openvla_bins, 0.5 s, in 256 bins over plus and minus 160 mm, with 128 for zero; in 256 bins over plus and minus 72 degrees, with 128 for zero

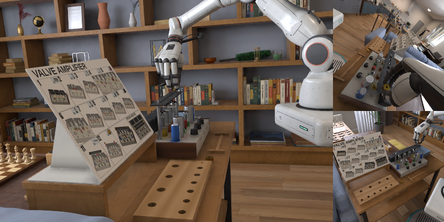R 39 -114 1451, 6 98 20, -38 21 -90, 16, tips 22 46 176, 34 84 178, 8 83 177, -15 61 79, -31 60 72. Base. Camera 1178, -6 -98 -20

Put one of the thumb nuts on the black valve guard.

129 130 129 128 130 128 2 128 128 128 128 128 128 128 128 128 128 128 128 128 128 128 128 128 128
